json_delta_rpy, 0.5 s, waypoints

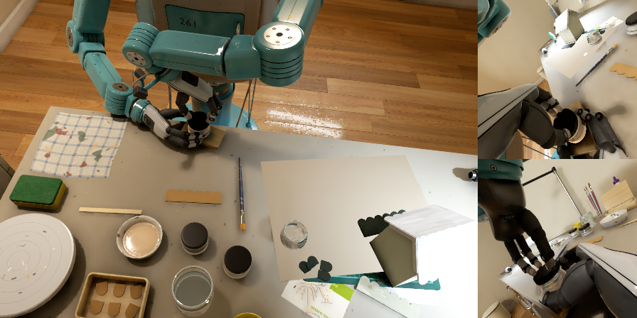R 377 9 790, -25 94 -21, 96 27 7, 52, tips 17 14 125, 21 81 126, 4 82 126. L 376 12 830, 0 2 -100, 7 -100 -2, 37, tips 14 -24 123, 23 -75 125, 4 -76 126. Camera 926 113 1485, -55 1 -83, -9 99 8

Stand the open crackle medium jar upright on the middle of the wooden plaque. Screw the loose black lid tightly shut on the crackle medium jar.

{"right": {"position": {"x": 2.2, "y": -3.2, "z": -0.3}, "rotation": {"roll": 0.0, "pitch": 0.1, "yaw": 0.0}, "grip": 0.64, "thumb": {"thumb_x": -2.6, "thumb_y": -5.4, "thumb_z": 0.0}, "index": {"index_x": 0.0, "index_y": 4.1, "index_z": 0.0}, "middle": {"middle_x": 0.0, "middle_y": 1.7, "middle_z": -0.5}}, "left": {"position": {"x": -1.1, "y": -0.7, "z": -13.0}, "rotation": {"roll": -0.4, "pitch": 0.9, "yaw": 5.3}, "grip": 0.22, "thumb": {"thumb_x": 4.8, "thumb_y": -21.2, "thumb_z": -5.7}, "index": {"index_x": -1.7, "index_y": 16.0, "index_z": -3.0}, "middle": {"middle_x": 0.2, "middle_y": 10.7, "middle_z": -2.5}}}
